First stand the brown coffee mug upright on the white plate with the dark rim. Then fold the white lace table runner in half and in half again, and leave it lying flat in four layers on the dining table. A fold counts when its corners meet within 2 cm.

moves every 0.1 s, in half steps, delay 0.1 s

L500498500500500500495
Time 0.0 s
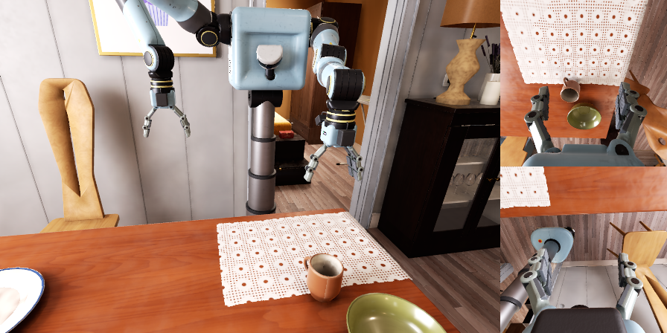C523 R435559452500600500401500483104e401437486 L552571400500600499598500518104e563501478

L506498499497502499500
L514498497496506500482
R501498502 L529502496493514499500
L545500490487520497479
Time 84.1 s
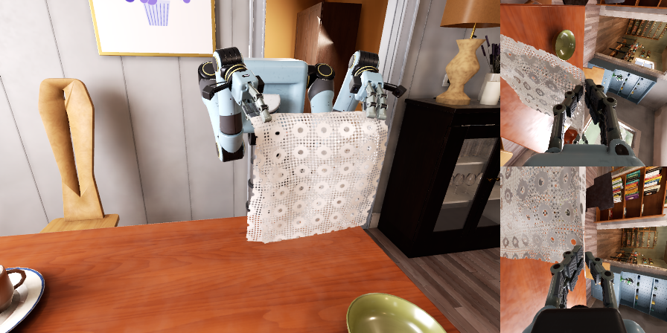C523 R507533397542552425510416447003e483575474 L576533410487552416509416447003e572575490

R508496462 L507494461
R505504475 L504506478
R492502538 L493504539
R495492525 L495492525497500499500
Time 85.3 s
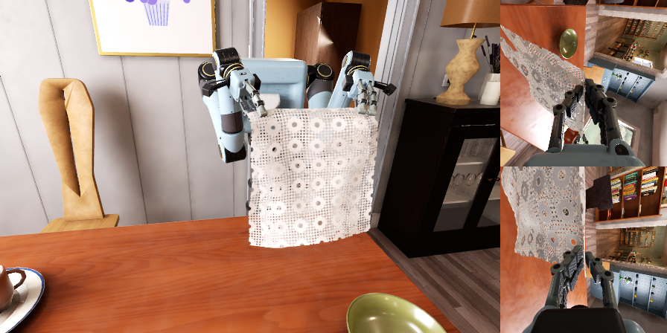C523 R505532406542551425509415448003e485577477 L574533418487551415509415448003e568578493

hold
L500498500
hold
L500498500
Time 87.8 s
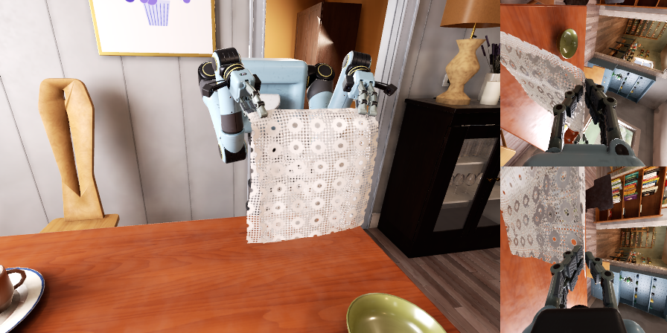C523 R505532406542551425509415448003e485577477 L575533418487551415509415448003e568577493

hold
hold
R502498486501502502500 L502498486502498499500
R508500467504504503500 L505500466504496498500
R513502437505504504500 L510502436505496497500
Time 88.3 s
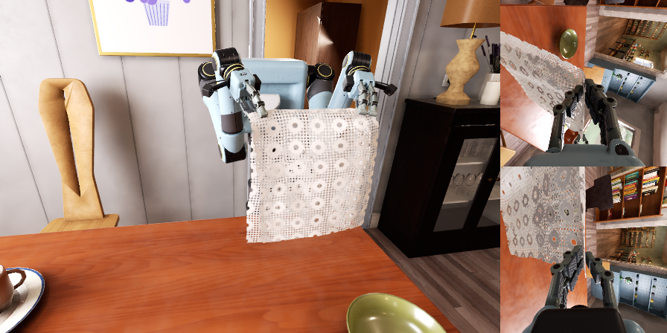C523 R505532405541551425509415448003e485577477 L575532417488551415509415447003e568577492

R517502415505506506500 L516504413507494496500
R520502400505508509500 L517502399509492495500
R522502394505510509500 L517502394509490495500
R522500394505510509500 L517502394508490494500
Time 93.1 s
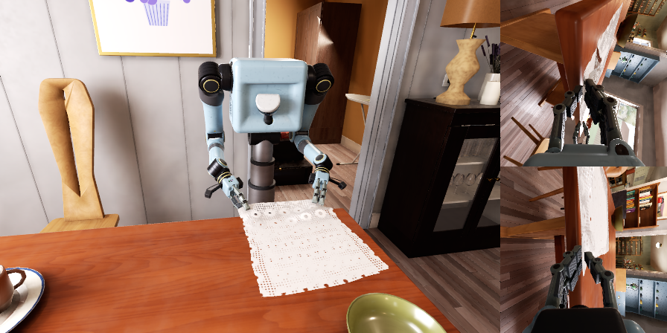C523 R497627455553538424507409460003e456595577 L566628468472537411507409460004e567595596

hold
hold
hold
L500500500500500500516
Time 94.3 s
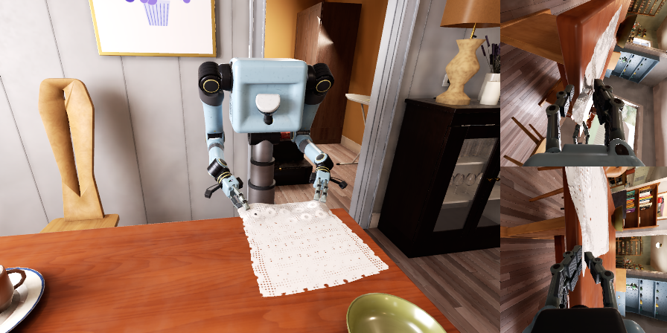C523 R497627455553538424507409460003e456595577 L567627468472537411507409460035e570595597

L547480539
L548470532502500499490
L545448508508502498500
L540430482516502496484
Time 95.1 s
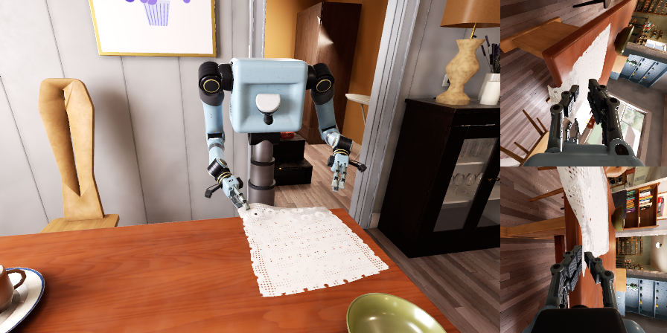C523 R497627455553538424507409460003e456595577 L583612470471548417504414449017e608591593

L514498392526502493500
L514498392526502493500
L515498393527504495500
L515498393527504495490
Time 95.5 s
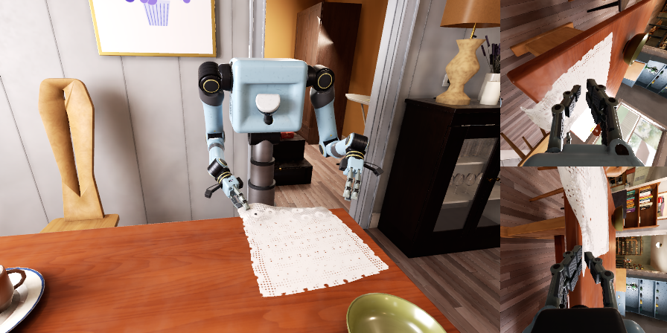C523 R497627455553538424507409460003e456595577 L587610446472565430499426432010e601603560

L513498394526502493500
L513500394524502494500
L511506395522502495500
L512516397520502494500
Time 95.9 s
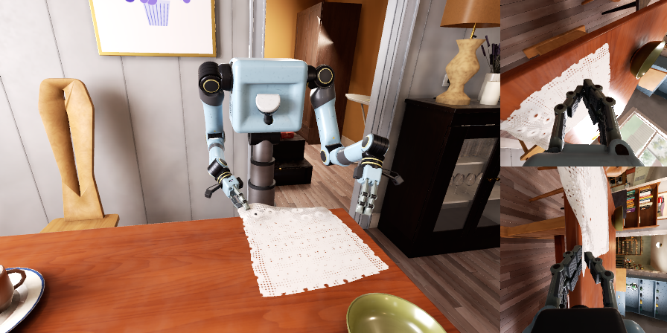C523 R497627455553538424507409460003e456595577 L589610426473577442495439421000e595599526

L510530398515500494500
L508538401512500496500
L508538410507500496500
L508532424505500497500
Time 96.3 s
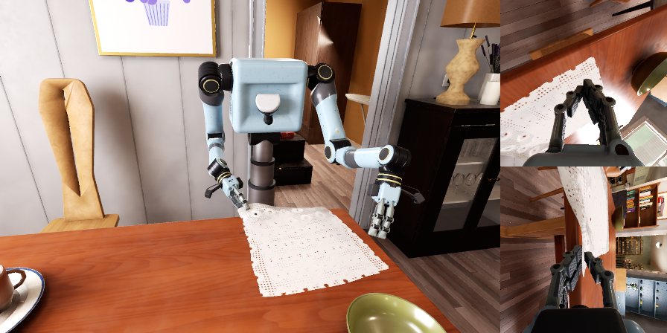C523 R497627455553538424507409460003e456595577 L591615404474585454492451413000e592586502

L508524446503498496500
L506514468501498497500
L503508487
L503504496
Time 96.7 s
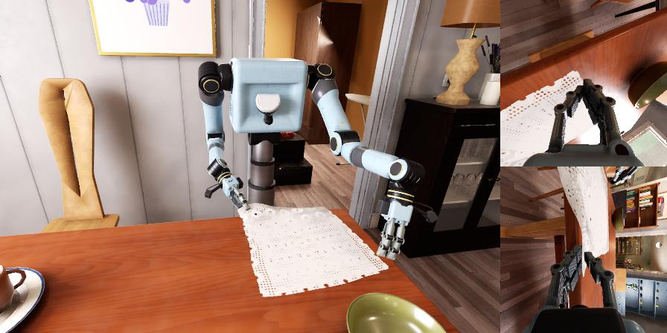C523 R497627455553538424507409460003e456595577 L592621389474587459491456411000e592574490

hold
hold
L501510502
L501520502
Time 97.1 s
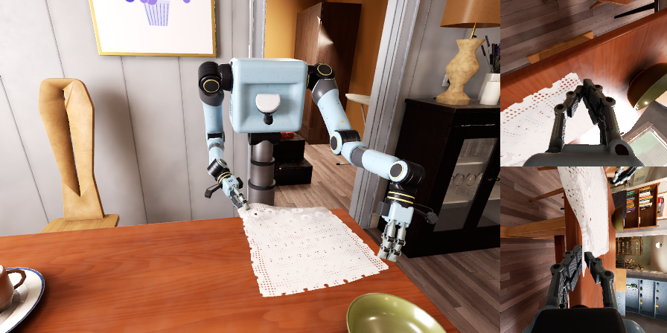C523 R497627455553538424507409460003e456595577 L593621388475587458491455411000e592574490

L501528502
L501526502
L501522502
L501516502
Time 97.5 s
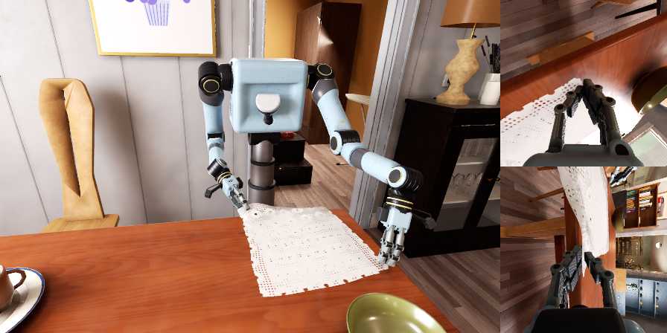C523 R497627455553538424507409460003e456595577 L593626388475587458491455411000e591574490

L500510500
hold
hold
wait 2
L499506498
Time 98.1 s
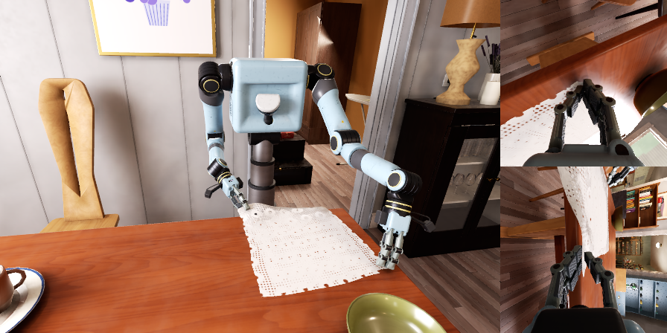C523 R497627455553538424507409460003e456595577 L593628388475587458492455411000e592574490

L495504496
L493504490
L490504485
L489504483
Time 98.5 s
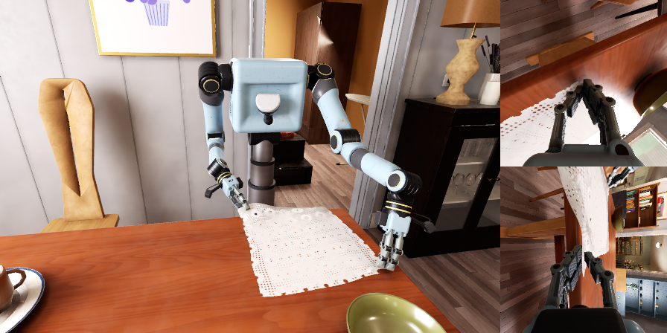C523 R497627455553538424507409460003e456595577 L592628387475587458492455411000e591573489

L487504484
L485504485
L482504487
L481504490
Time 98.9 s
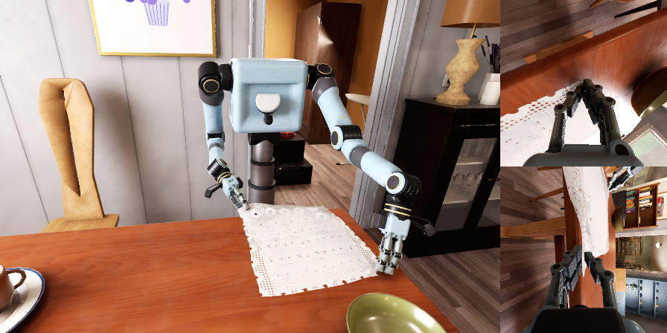C523 R497627455553538424507409460003e456595577 L590628383475587458492455411000e590568485

L483504493
L487504496
hold
L496504500
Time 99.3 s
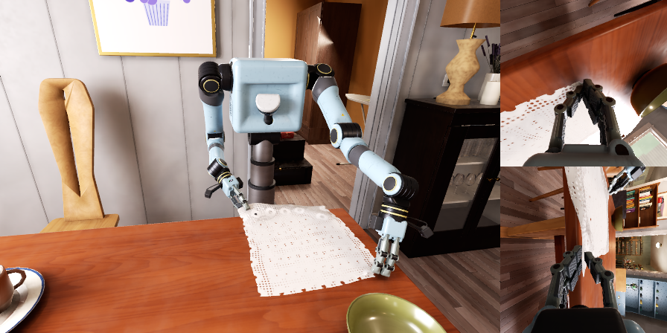C523 R497627455553538424507409460003e456595577 L587628382475587458492455411000e589565483

hold
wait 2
L499496503
L503484505
L507466517
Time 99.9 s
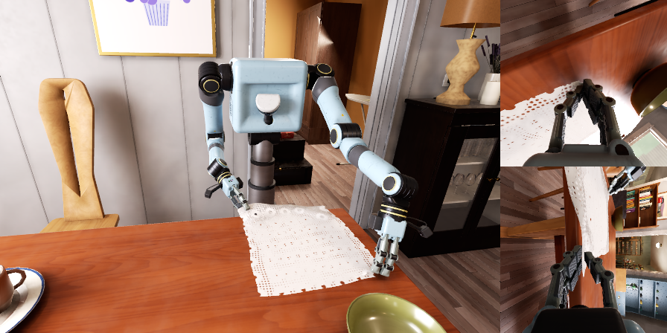C523 R497627455553538424507409460003e456595577 L586628382475587458492455411000e588565484

L509452531498500501500
L511456555494500501500
L512464575489500501500
L509470592488498502500
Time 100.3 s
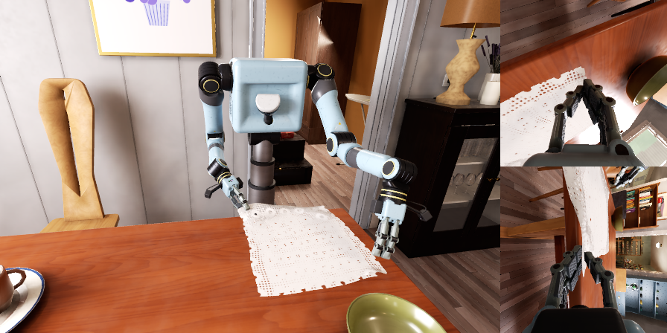C523 R497627455553538424507409460003e456595577 L588619391475586455492452413000e589576492

L509468599487498505514
L507470605487500505506
L503474606484500504510
L497482607480500506500
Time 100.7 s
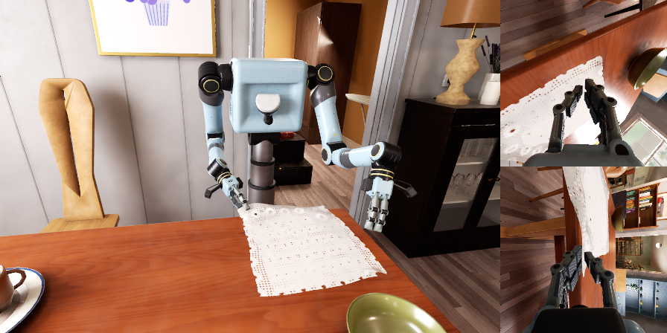C523 R497627455553537424507409460003e456595577 L590612412474580446494443418003e591593513

L491488608478498505513
L486492608476498506500
L485494609476498506510
L485494609476500506500
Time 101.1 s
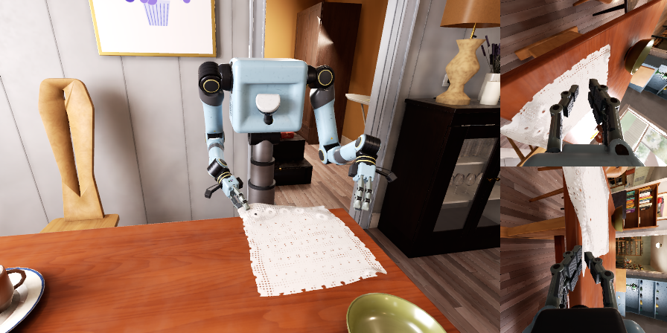C523 R497627455553537424507409460003e456595577 L588610434473569433497430429021e596603541

L485492609473500505509
L485492609473498505500
L483492610474498507510
L481496607474498507500
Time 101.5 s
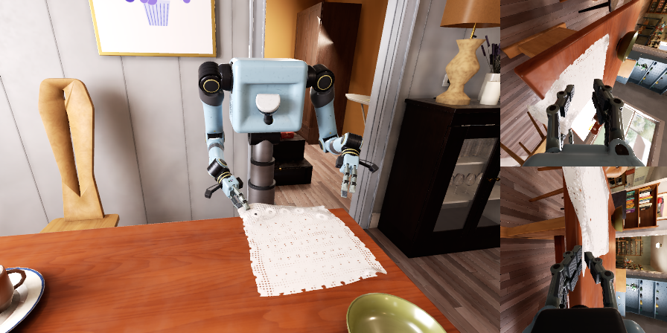C523 R497627455554537424507409460003e456595577 L585608457473555421500418443036e604600575

L480502600473498505505
L473526582475500504500
L462554560478500505500
L458570536482498505500
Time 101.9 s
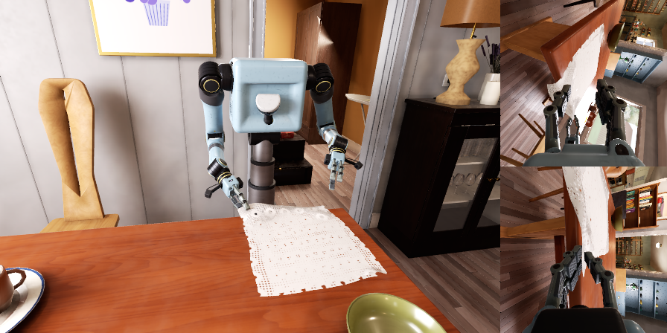C523 R497627455553537424507409460003e456595577 L581610475471541413503410457045e606586604

L457568518488498502500
L463552503492500502500
L474534493496500502505
L484516490
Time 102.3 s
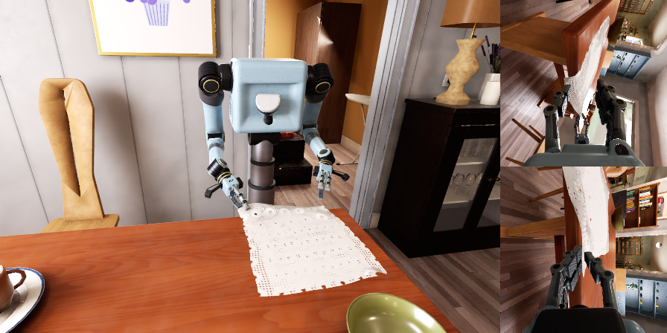C523 R497627455553538424507409460003e456595577 L572623479472531409506406467045e581588609

L493506495
L497502499502502499497
hold
L500500500500500500500
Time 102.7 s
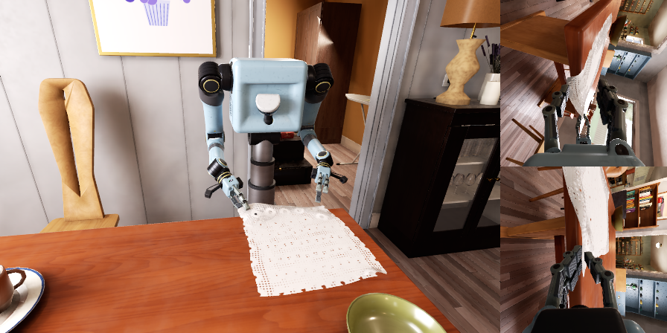C523 R497627455553538424507409460003e456595577 L571625478472531409506406466047e577589607

hold
hold
L500500500500500500504
L497506499
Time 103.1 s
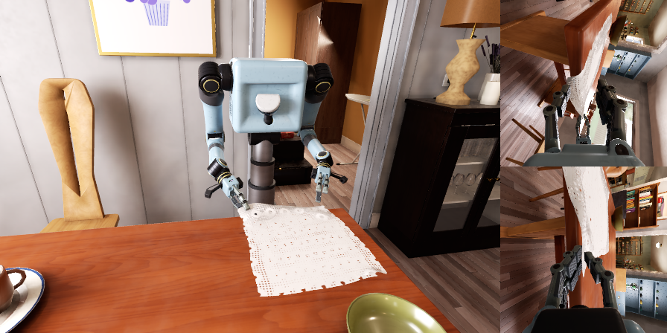C523 R497627455553538424507409460003e456595577 L571625478472531409506406466047e577589607

L492512497500500500514
L483524493
L477532487500500500508
L481526476
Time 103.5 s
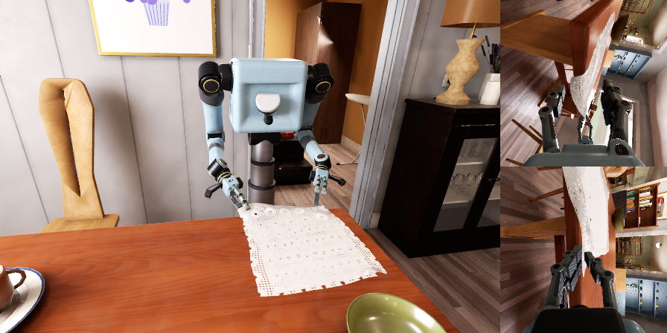C523 R497627455553538424507409460003e456595577 L569628478472531409506406466063e574590606

L487512466
L494502463
L496498466
L496498475
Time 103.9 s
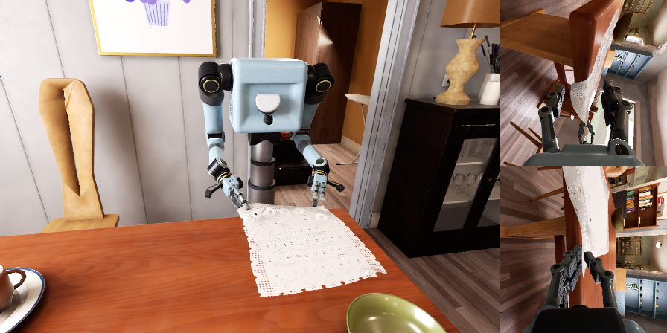C523 R497627455553538424507409460003e456595577 L566631470472531409506406466065e568594599

L499498485500500500481
L501496493
L501496497500500500465
L499494498
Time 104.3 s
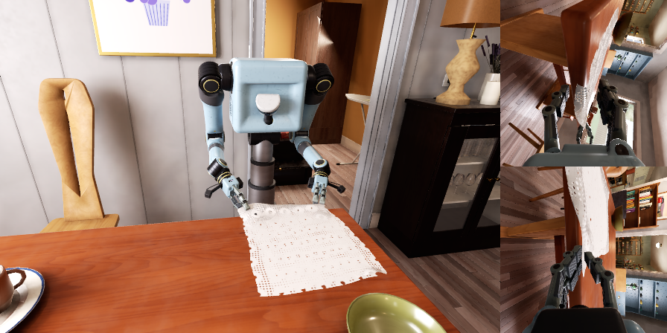C523 R497627455553538424507409460003e456595577 L566631467472531409506406466044e567595596

L499494498500500500473
L500494500
L500496500500500500490
L501496502500500500492
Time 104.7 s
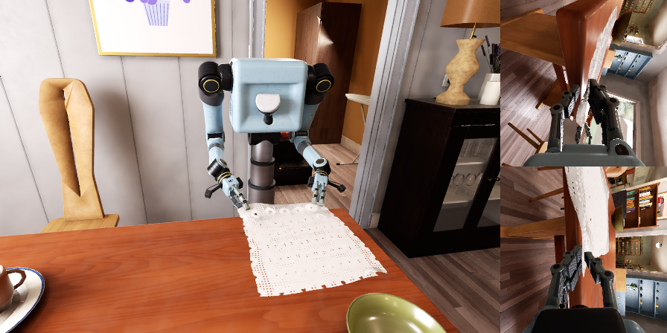C523 R497627455553538424507409460003e456595577 L566630467472531409506406466012e567596596

L500496500500500500494
L500498500500500500495
hold
hold
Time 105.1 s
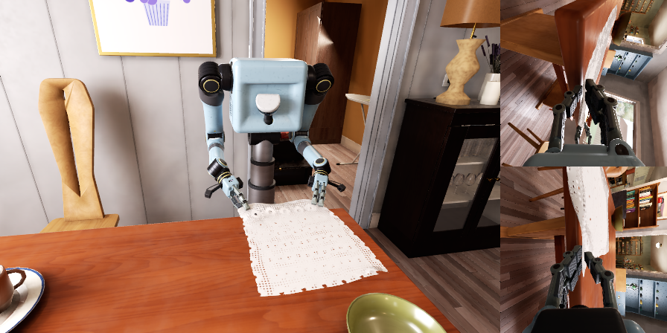C523 R497627455553538424507409460003e456595577 L566629467472531409506406466005e567595596

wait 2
R501488493503500501500 L502488495505500502500
R502474486507500501500 L503472487512500501500
R505452470512500501500 L504450473520502503500
R507434456514500502500 L507434458525500505500
